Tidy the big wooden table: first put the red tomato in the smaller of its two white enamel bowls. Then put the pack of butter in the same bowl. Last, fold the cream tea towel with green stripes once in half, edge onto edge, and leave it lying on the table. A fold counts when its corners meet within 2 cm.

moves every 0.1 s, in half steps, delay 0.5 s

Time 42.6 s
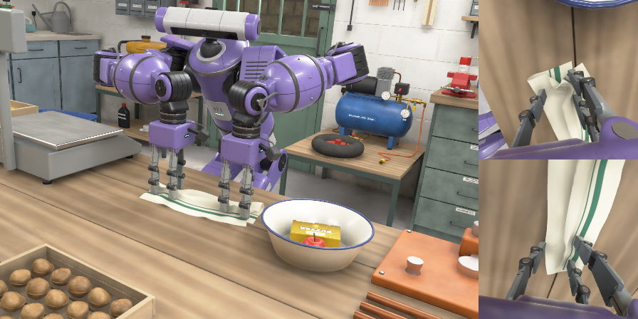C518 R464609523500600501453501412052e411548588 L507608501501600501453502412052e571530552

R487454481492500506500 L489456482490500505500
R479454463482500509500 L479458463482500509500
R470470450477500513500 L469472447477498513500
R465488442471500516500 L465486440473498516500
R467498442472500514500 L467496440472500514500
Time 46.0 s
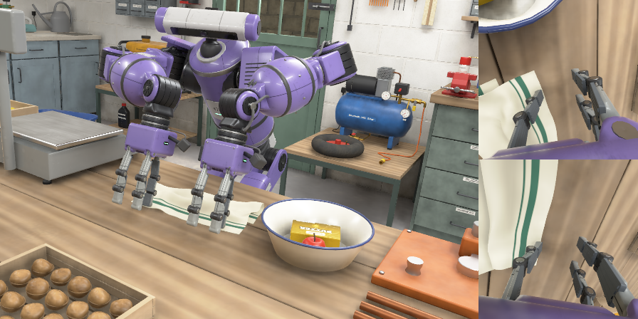C518 R448607494484594471456467417065e417546586 L491607472484594470456466417065e561530547

R499504497
hold
R499504497497500501500 L501504496
R494504494495500503500 L495504490496500501500
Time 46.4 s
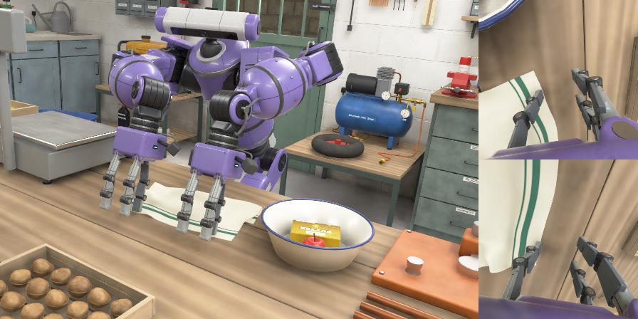C518 R444607487484595471456467417065e426548584 L487607465484594470456466417065e552530544

R488504485491500503500 L488504485492500504500
R478504478487502506500 L482504479489500507500
R474504472485502508500 L478504471485500508500
R473504468482500509500 L473502468482500509500
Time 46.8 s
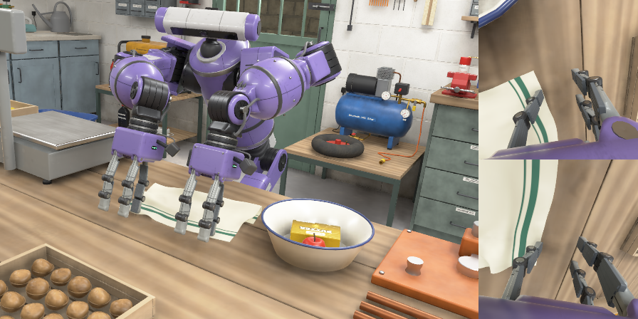C518 R443607486484594471456467417065e426548584 L487607464484594470456466417065e551531544

R472502465482498511500 L471502467482500509500
R471500467482500511500 L472500465482500509500
R471500467482500509500 L474498466482498511500
R472500470484500509500 L474498470484500509500
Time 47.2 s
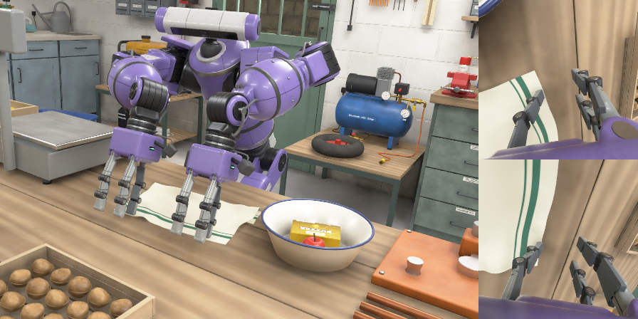C518 R441607484481592465456461419065e425548584 L484607461481592466457461419064e550531544

R475500473485500508500 L475500475485500508500
R484500480487500506500 L482500479487500506500
R488500485492500504500 L488500485492500506500
R494500492 L494500492
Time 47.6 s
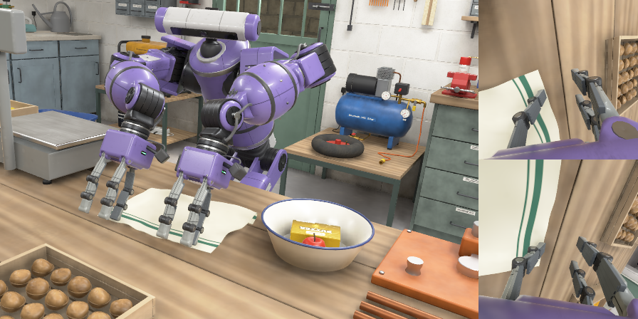C518 R435606476475585454459448425064e423549585 L479607454476586454459449425064e547532543

R497502497497500501500
hold
hold
hold
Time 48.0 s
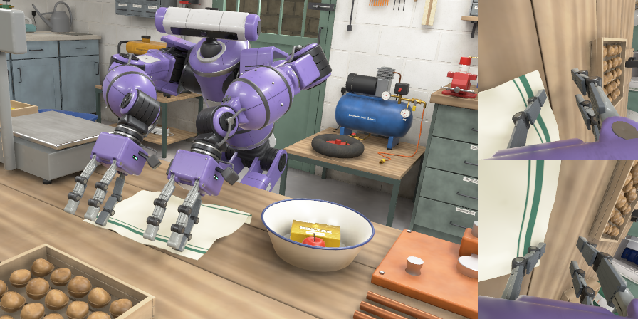C518 R430606471471578445462438431064e423550585 L473606448472579446463439430064e545533542

R506486508505500497500 L504486508503502499500
R511474518510502495500 L511474518508504494500
R519472532517502493500 L519474532516504491500
R525484546523502487500 L524484542523502487500
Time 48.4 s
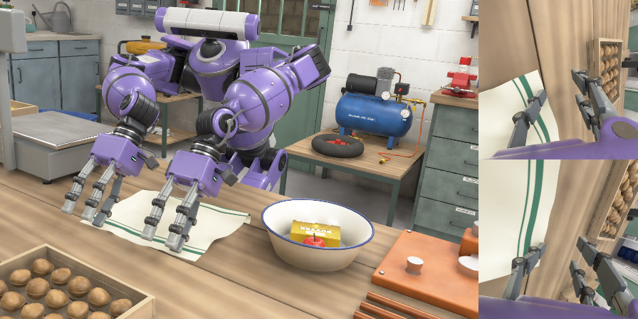C518 R429606470470577444463436432064e422551585 L473606447471578444464437431064e544533542

R530496550527500484500 L526498547527500484500
R529506552529500484500 L527506551529500484500
R531510553530500485500 L529510552531500483500
R530508554531500483500 L530508550531500483500
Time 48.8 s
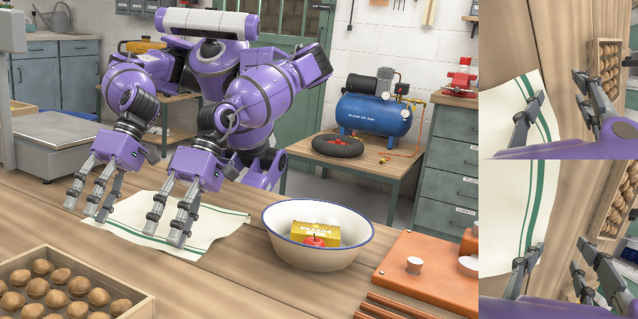C518 R430603472471580447462440430065e422548585 L474603449471580447461440430064e546531543

R530508554531500483500 L527508551529500482500
R528510554531500483500 L527510551529500482500
R528516548529500484500 L525514544529500484500
R523522539526500486500 L521522537526500486500
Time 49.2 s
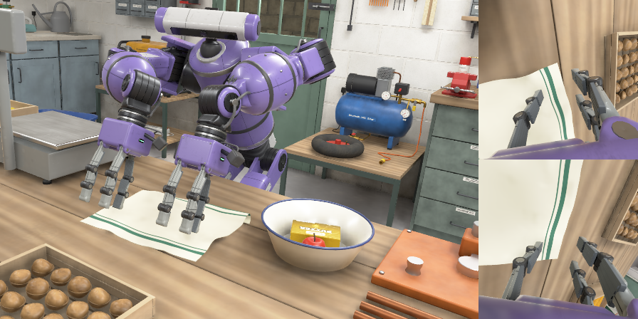C518 R436602483480591463456458421065e422546585 L479602459480591463456458421065e548529544

R513528523518500489500 L511528523519500487500
R503528509511502493500 L506530508513500492500
R501520503 L502518501
R500506500502500501500 L500506500
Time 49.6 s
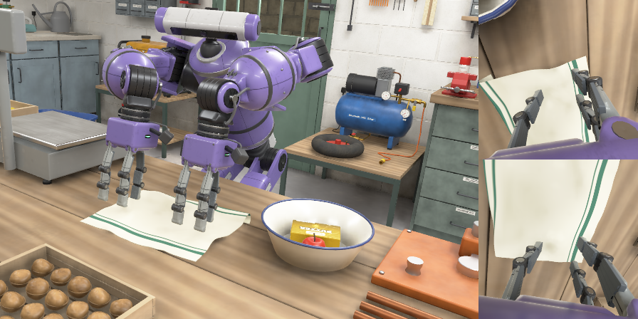C518 R442603494492598485452483414065e424546585 L486603471492598484452482414065e545528543

hold
hold
hold
R500502500
